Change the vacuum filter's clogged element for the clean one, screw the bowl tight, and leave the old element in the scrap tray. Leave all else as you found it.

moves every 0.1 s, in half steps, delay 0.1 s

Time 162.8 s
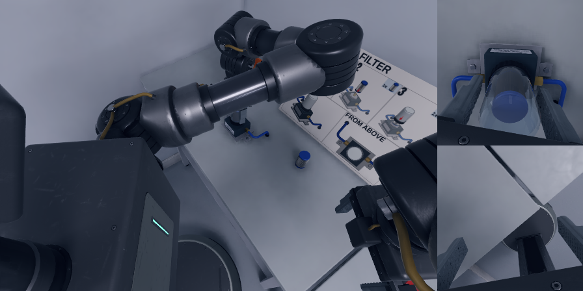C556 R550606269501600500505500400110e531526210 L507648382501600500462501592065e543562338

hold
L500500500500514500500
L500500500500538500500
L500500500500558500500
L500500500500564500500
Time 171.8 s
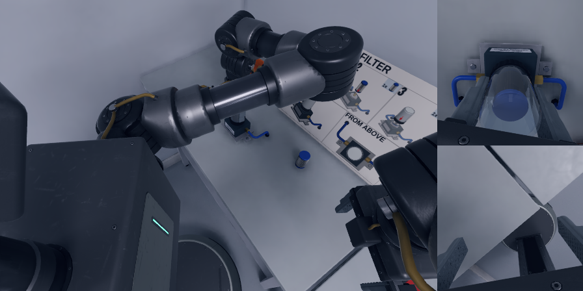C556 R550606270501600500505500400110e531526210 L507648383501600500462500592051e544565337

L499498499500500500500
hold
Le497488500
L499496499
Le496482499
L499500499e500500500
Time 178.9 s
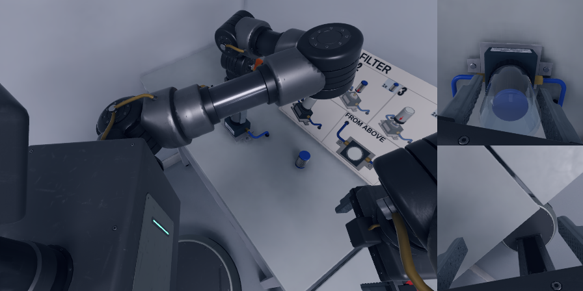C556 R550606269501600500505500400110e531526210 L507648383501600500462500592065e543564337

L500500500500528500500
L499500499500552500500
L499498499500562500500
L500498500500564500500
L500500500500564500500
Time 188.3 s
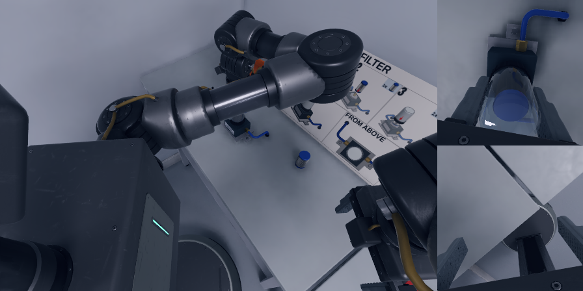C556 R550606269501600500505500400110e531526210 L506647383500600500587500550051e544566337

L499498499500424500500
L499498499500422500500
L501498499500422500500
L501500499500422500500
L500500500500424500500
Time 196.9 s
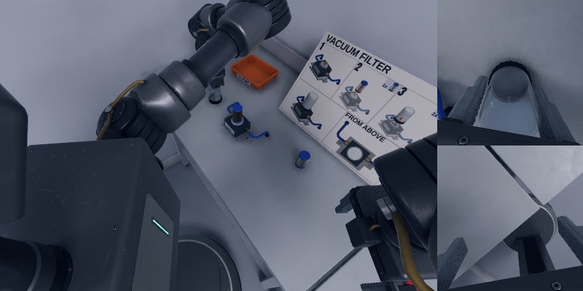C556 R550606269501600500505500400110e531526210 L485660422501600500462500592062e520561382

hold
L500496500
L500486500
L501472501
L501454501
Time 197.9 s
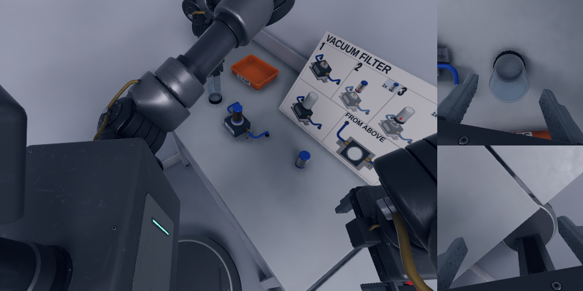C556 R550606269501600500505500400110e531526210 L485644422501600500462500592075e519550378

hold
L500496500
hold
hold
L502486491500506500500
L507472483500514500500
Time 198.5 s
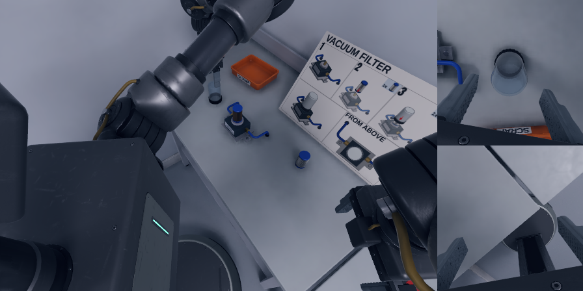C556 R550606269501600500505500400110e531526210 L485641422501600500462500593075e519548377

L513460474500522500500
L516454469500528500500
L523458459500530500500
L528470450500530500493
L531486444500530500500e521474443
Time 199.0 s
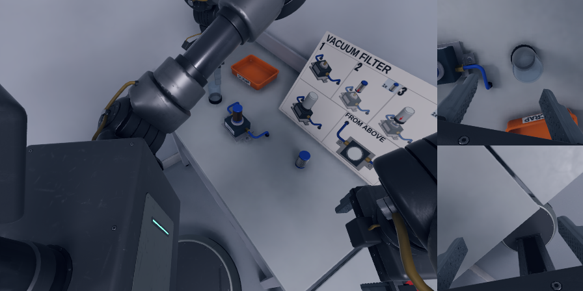C556 R550606269501600500505500400110e531526210 L490631414501600500484500599075e522542368

L531496444499530501500e518472444
L533500441499530501493
L532500440500530500500
L532502440500530500500
L533500441500530500500
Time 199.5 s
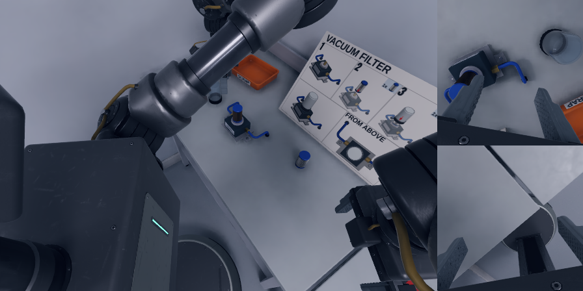C556 R550606269501600500505500400110e531526210 L498630399500600500511500599063e529538352

L534500440497530500500
L533500441497530500500
L527512449500530500503
L520526459500530500500
L510532477500524500500
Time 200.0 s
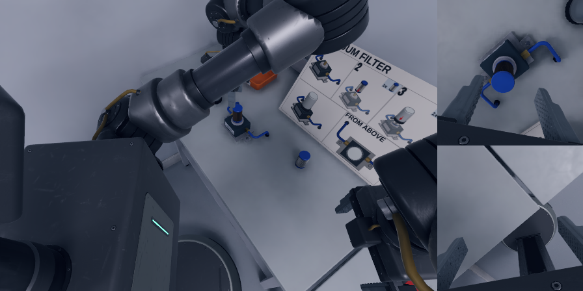C556 R550606269501600500505500400110e531526210 L505631384500600500538500593063e535539336

L504528493500516500495
L500516500
hold
L499500499500500500506
hold
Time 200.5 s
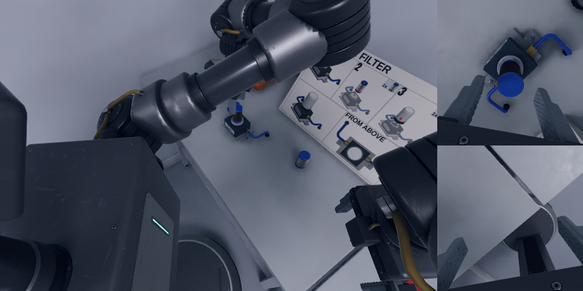C556 R550606270501600500505500400110e531526210 L506636382500600500547500588061e537544335

hold
hold
hold
L500508500
L500518500
L501530501499500499500
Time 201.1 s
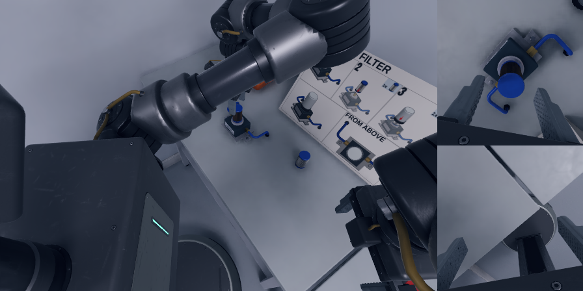C556 R550606269501600500505500400110e531526210 L506637382500600500547501588061e537544335

L503538503
L501542501
L503540500e506528511
L501532499
L499522499
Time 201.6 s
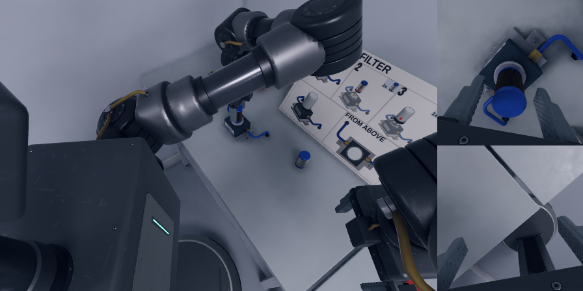C556 R550606269501600500505500400110e531526210 L507647383500600499547501588061e540552339

L499510499
hold
L500500500
L500500500500500500495
hold
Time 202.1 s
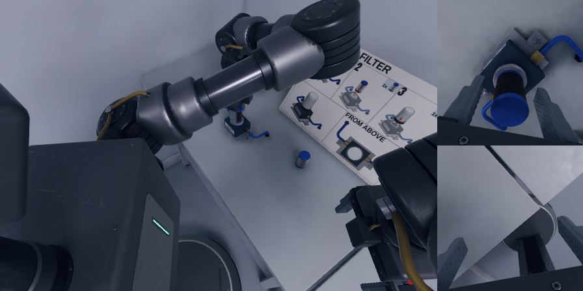C556 R550606269501600500505500400110e531526210 L507649382500600499547501588061e540554339

L500500500500500500495
hold
L499498499500500500495
hold
L500500500500500500495
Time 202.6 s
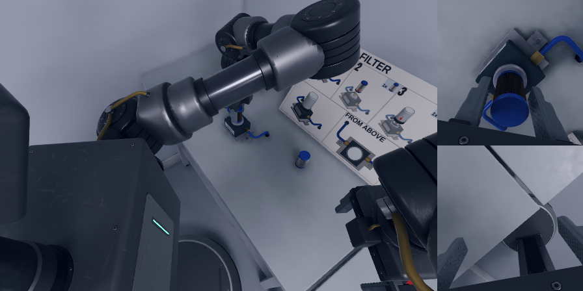C556 R550606269501600500505500400110e531526210 L507649382500600499547501588047e540554339

hold
L500500500500500500495
hold
L500498500500500500495
hold
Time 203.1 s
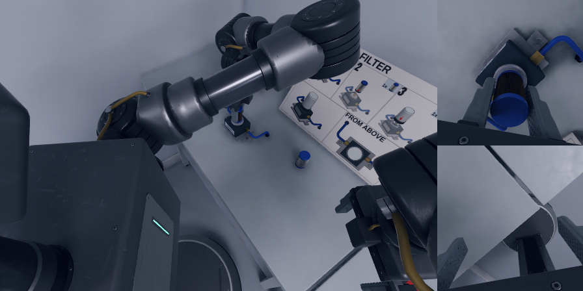C556 R550606269501600500505500400110e531526210 L507649382500600499547501588033e540554339

L500500500500500500495
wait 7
L500496500
L500494500
L500490500
L500486500
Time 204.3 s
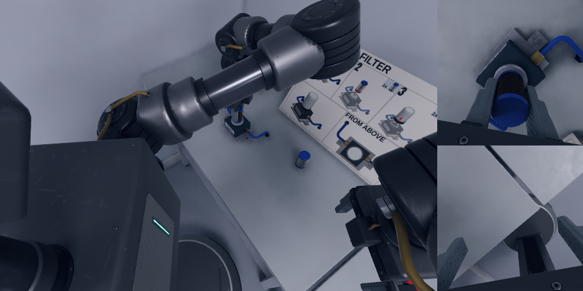C556 R550606270500600500505500400110e531526210 L507649382500600499547501589033e540554339

L499484499
L497488500
L499488501
L500486500500500500500
L500480500
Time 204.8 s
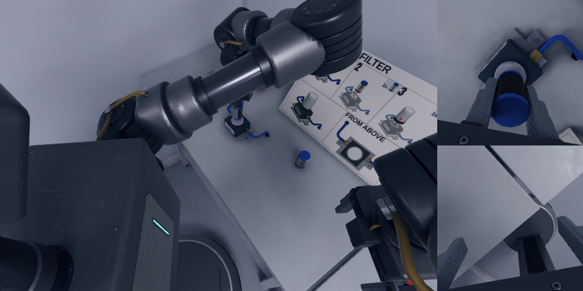C556 R550606269500600500505500400110e531526210 L507646383500600499547501588033e539551339

L501474499
L500470497
L500470497
L499480499
hold
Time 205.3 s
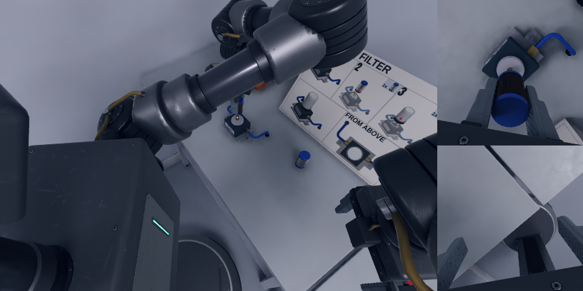C556 R550606269501600500505500400110e531526210 L507639382501600499547501588033e538546336

hold
hold
L507500519
L515500540
L521502564
L525504581
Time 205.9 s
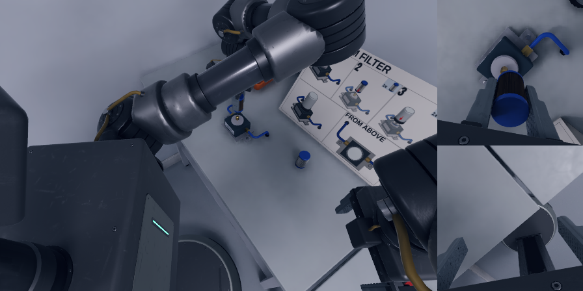C556 R550606269501600500505500400110e531526210 L508638386500600499547501588033e537546338

L525504586
L527502588
L527500588
L528500586
L528500586
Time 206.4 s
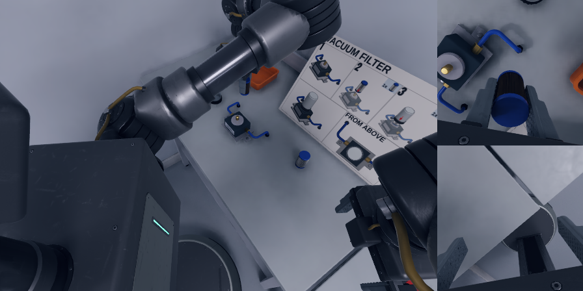C556 R550606269501600500505500400110e531526210 L515639408500600498547502588033e533548354

L527500588
L525502589
L525504589
L527502590
L527498590
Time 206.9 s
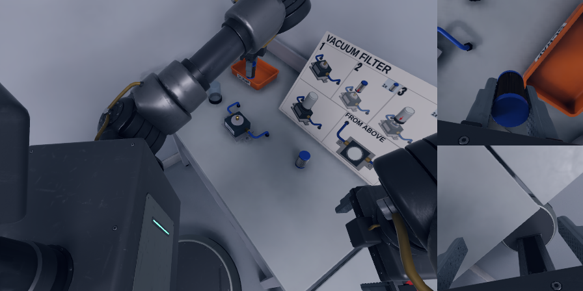C556 R550606269501600500505500400110e531526209 L522640430500600498547502588033e524551372

L525498589
L524504585
L520522574
L518542558503500500500
L511548533
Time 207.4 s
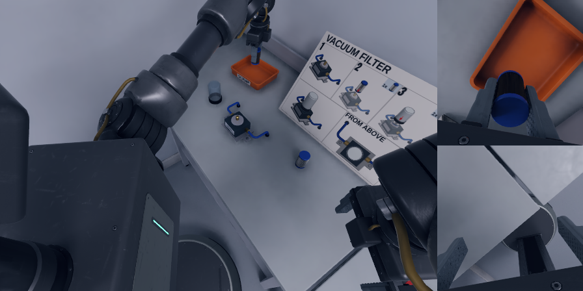C556 R550606269501600500505500400110e531526209 L528642452500600498547502588033e505560394

L504540511
L501522499501500499500
hold
hold
hold
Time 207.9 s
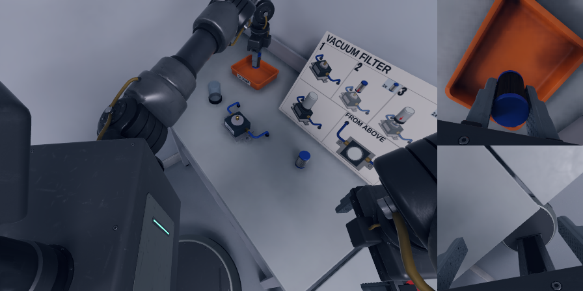C556 R551606269500600500505500400110e531526210 L530650456500600500547500588033e502569398

hold
L501514499
L501528499
L500534500
L500532500
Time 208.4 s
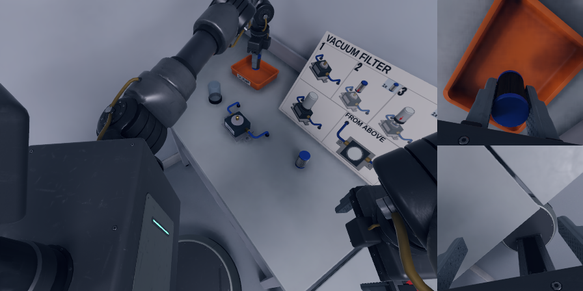C556 R550606269501600500505500400110e531526210 L530653456500600500547500588033e502570399

L500526500
L499518499
L499508499
hold
hold
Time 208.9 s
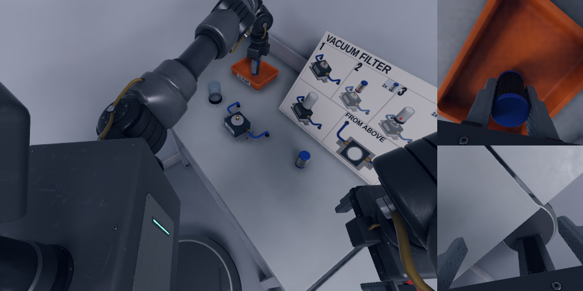C556 R550606269501600500505500400110e531526210 L530659456500600500547500588033e503574399

L500500500
L500502500
L500506500
L500506500
L499506499
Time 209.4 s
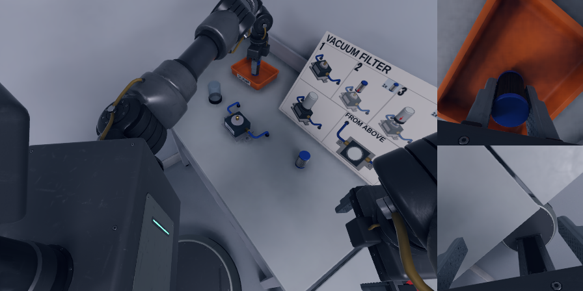C556 R550606269501600500505500400110e531526210 L530660456500600499547501588033e502575399

L499504499
L501504499
L501506499
L500506500
L500506500
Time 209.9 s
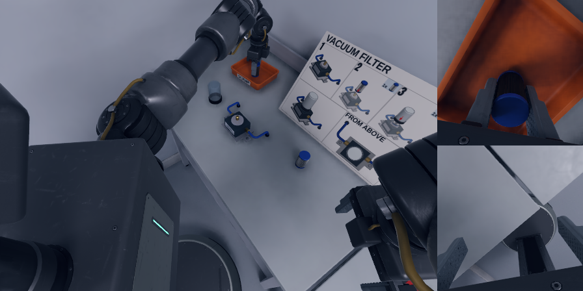C556 R550606269501600500505500400110e531526210 L530661456500600500547500588033e503576399

L500506500
L500506500
L500498500
hold
L500500500
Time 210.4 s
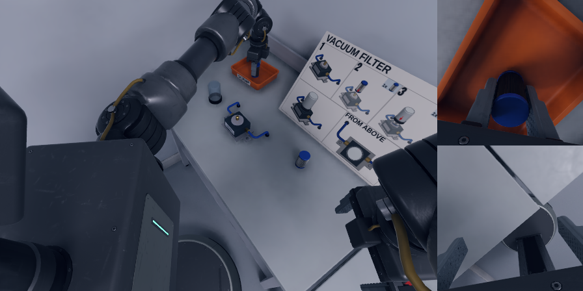C556 R550606269501600500505500400110e531526210 L530662456500600500547500588033e502577399

hold
hold
hold
L500500500500500500522
hold
hold
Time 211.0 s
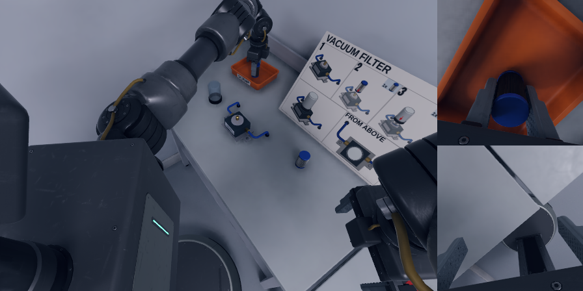C556 R550606269501600500505500400110e531526210 L530662456500600499547500588033e502576399

hold
hold
hold
L500494500
L500484500
L500470500
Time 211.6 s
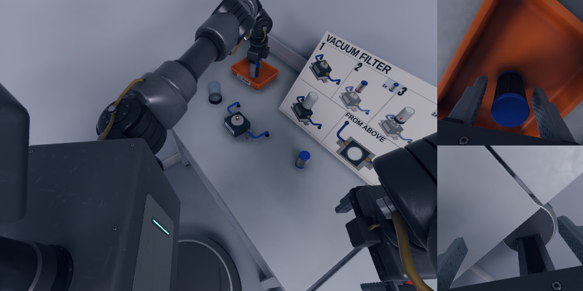C556 R550606269501600500505500400110e531526210 L530662456500600499547500588055e502576399

L500456500
L500448500
L500448500
L500454500
L500464500
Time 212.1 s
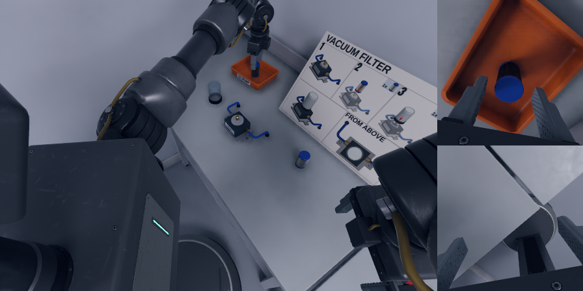C556 R550606269501600500505500400110e531526210 L530651457500600500547500588055e502569399

L500476500
L500488500
hold
hold
hold
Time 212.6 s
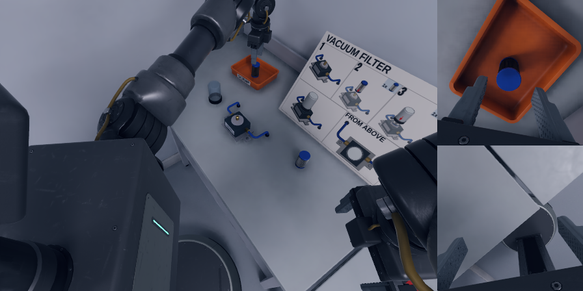C556 R550606269501600500505500400110e531526210 L530646457500600499547500588055e501566398

hold
Le502486494
Le505476491
L501498496500500500511e505472491
L496490483
L489480467
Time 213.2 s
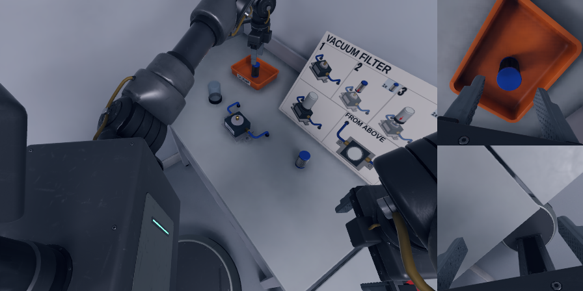C556 R550606269501600500505500400110e531526210 L530645456500600499547501588066e501562397

L484466443
L480458423
L480462411
L484474403
L489488400
